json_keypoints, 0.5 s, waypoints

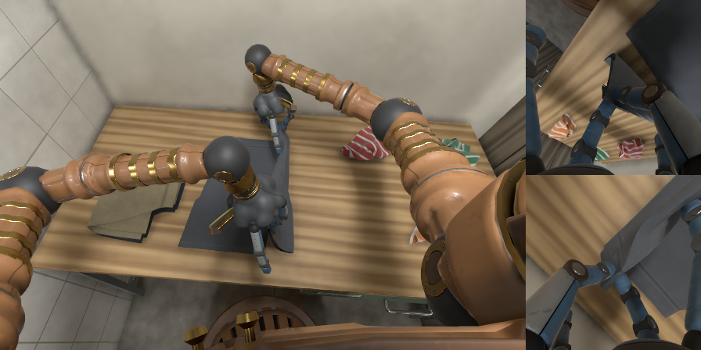R 750 -260 939, -10 -26 -96, 32 91 -28, 2, tips 0 -10 178, 115 0 177, 1 12 178, -115 0 177. L 352 -104 1026, -10 -27 -96, 32 90 -29, 0, tips 0 13 178, 115 0 177, -1 -7 178, -115 0 177. Base. Head -15 57. Camera 106 -20 1662, 52 -14 -84, -26 -97 0
{"right": {"points": [761.4, -228.8, 1053.9, 746.2, -270.2, 941.7, 753.3, -250.1, 935.6], "thumb": [0.0, -9.9, 178.3], "index": [115.2, -0.1, 176.9], "middle": [0.8, 11.8, 178.2], "ring": [-115.4, -0.1, 177.2]}, "left": {"points": [363.8, -72.2, 1140.9, 355.0, -95.2, 1023.1, 348.5, -113.4, 1028.8], "thumb": [0.0, 12.6, 178.3], "index": [115.5, 0.0, 177.0], "middle": [-0.8, -7.2, 177.9], "ring": [-115.4, 0.0, 177.3]}, "base": [0.0, 0.0, 0.000], "head": [-0.261, 0.995]}

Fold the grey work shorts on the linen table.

{"right": {"points": [778.5, -177.9, 1039.8, 760.1, -230.0, 932.8, 766.2, -212.6, 925.1], "thumb": [0.0, 8.7, 165.2], "index": [115.3, -0.1, 176.8], "middle": [-0.3, -16.2, 158.6], "ring": [-115.5, -0.1, 176.5]}, "left": {"points": [394.4, 14.5, 1118.4, 381.3, -19.9, 1003.8, 375.0, -37.3, 1011.5], "thumb": [0.0, -6.4, 166.4], "index": [116.0, 0.0, 176.7], "middle": [0.2, 20.0, 157.8], "ring": [-116.1, 0.0, 176.9]}, "base": [0.1, -0.1, 0.000]}
